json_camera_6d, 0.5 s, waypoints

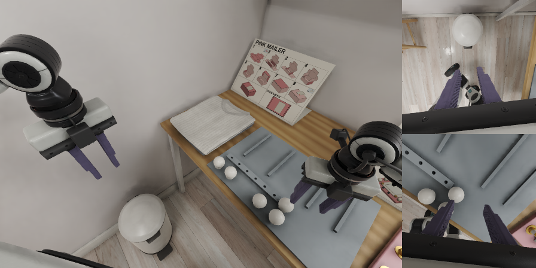R 302 194 484, 0 69 72, 93 26 -25, 65. L -236 82 425, 0 69 73, 69 -52 50, 36. Base. Camera 588, 0 -69 -73
{"right": {"position": [0.302, 0.194, 0.484], "rotation": [0.364, -0.676, 0.641, 0.932, 0.262, -0.253], "gripper": 0.065}, "left": {"position": [-0.236, 0.082, 0.425], "rotation": [-0.721, -0.503, 0.476, 0.693, -0.523, 0.497], "gripper": 0.036}, "base": [0.000, 0.000, 0.000]}

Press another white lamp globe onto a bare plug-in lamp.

{"right": {"position": [0.271, 0.204, 0.524], "rotation": [0.427, -0.659, 0.619, 0.904, 0.311, -0.293], "gripper": 0.059}, "left": {"position": [-0.236, 0.082, 0.425], "rotation": [-0.721, -0.503, 0.477, 0.693, -0.523, 0.496], "gripper": 0.036}, "base": [0.000, 0.000, 0.000]}
